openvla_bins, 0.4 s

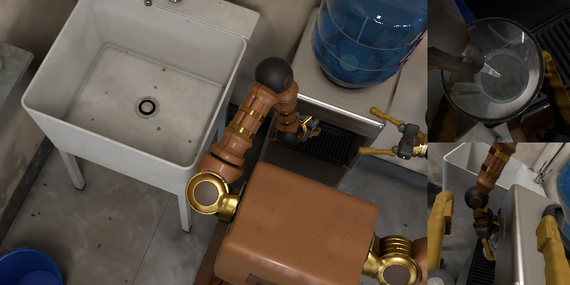R 413 -31 1544, -92 -27 27, 34 -92 21, 100. L 291 -62 1865, 36 -18 92, 80 57 -20, 81. Camera 1877, 5 -39 -92

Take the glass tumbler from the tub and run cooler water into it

128 128 128 128 128 128 255 128 128 128 128 128 128 145
